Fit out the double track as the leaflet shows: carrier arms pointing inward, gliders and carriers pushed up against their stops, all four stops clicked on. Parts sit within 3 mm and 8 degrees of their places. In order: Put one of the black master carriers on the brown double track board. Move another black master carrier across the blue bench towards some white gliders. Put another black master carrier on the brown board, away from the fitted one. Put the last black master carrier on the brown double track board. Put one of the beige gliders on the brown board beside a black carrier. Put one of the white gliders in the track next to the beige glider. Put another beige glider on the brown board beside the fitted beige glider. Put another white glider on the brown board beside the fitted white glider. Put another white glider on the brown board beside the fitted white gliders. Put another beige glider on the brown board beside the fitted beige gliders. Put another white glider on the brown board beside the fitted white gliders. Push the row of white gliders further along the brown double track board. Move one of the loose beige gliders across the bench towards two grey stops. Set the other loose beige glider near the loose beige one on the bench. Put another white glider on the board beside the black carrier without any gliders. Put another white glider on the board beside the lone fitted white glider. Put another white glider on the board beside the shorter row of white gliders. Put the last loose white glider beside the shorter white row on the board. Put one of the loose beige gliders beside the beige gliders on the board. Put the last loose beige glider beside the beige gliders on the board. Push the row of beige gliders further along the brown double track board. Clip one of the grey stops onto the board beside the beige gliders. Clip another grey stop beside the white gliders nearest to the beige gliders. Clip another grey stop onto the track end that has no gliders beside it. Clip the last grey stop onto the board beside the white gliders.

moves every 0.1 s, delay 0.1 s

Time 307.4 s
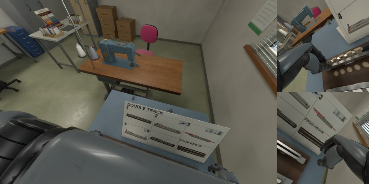C554 R592654236501600501531499595029t517524623i526569625m506569624r487540567e620526202 L435670278502600502493502400000t516463623i524448625m506446624r486457557e379558276

L502502499
L502500499
L502499499
L502498499
L502498499
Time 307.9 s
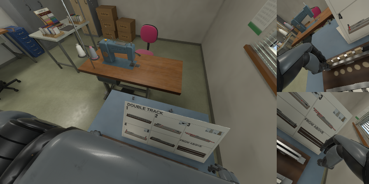C554 R592654236501600501531499595029t517524623i526569625m506569624r487540567e620526201 L435670278502600501493501400000t516463623i524448625m506446624r486457557e379558276

hold
hold
L501500500500500500500
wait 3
L500500500
hold
hold
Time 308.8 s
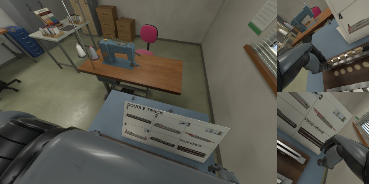C554 R592654236501600501531499595029t517524623i526569625m506569624r487540567e620526202 L435670278502600501493502400000t516463623i524448625m506446624r486457557e379558276

hold
Lt503489497i499507497m500504498
Lt501497499i500502499m500501499
Lt500501500i500499500m500499500
Lt500501500i500499500m500498500
Lt500502500i500498500m500498500
Lt500502500i500497500m500497500
Lt500506500i501491500m500493500r500501502
Lt500511500i501485500m500488500r500501505
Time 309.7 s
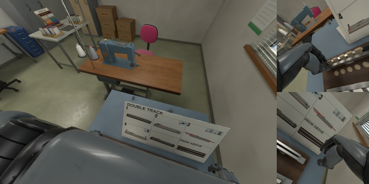C554 R592654236501600501531499595029t517524623i526569625m506569624r487540567e620526202 L435670278502600501493501400005t516466623i524445625m506443624r486457557e379558276

Lt501510500m500489500r500502506
Lt501505500r500502506
Lr500501505
hold
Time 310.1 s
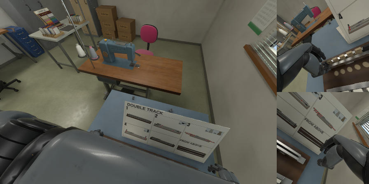C554 R592654236501600501531499595029t517524623i526569625m506569624r487540567e620526202 L435670278502600501493501400029t517476623i526431625m506431624r487460564e379558276

L500498500r500500502
L501489499500500499500r500500501
L501479502501502499500
L500475517503507498500
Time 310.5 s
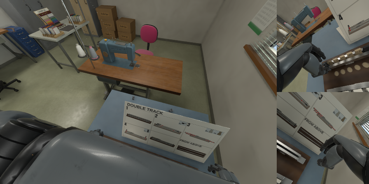C554 R592654236501600501531499595029t517524623i526569625m506569624r487540567e620526201 L435666277503600501493502400029t517476623i526430625m506430624r487460566e378553275

L499477534506512497500
L500486548507515495500
L503494557506516494500
L507498562503513494500
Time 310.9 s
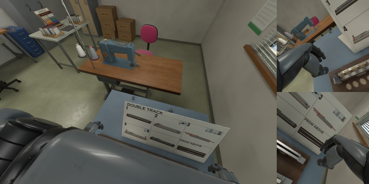C554 R592654236501600501531499595029t517524623i526569625m506569624r487540567e620526202 L435659291507599508478509403029t517476623i526430625m506430624r487460566e379542276

L513498562500509495500
L519498561497506495500
L524498559495503496500
L526498557494501497500
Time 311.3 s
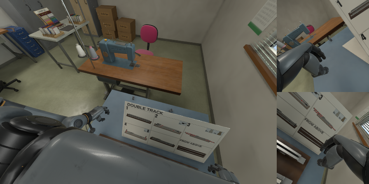C554 R592654236501600501531499595029t517524623i526569625m506569624r487540567e620526202 L441658317517598507464512407029t517476623i526430625m506430624r487460566e381540280

L528498556493501497500e509517524
L530499554493500498500
L533500554494499499500
L535502551495497500500
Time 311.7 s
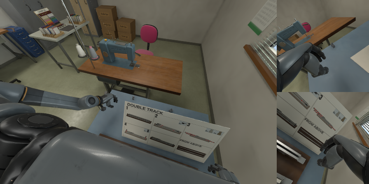C554 R592654236501600501531499595029t517524623i526569625m506569624r487540567e620526202 L455658344521598495463503407029t517476623i526430625m506430624r487460566e386549294

L539502548497495503500e534505549
L545502540500492508500e547497556
L547504531503490513500e555497553
L542509519505489515500
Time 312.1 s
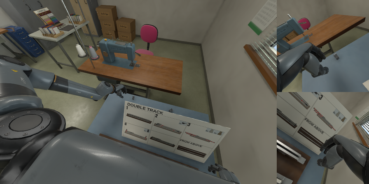C554 R592654236501600501531499595029t517524623i526569625m506569624r487540567e620526202 L471658362518598492470498405029t517476623i526430625m506430624r487460566e399550310

L533515510504491514500
L517518503503494509500
L504516500
L499510499
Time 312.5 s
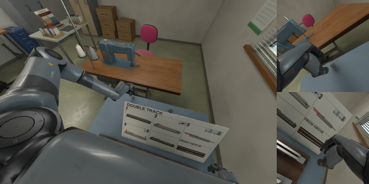C554 R592655236501600501531499595029t517524623i526569625m506569624r487540567e619527201 L484665368501600498482498402029t517476623i526430625m506430624r487460566e417556323

hold
hold
hold
hold
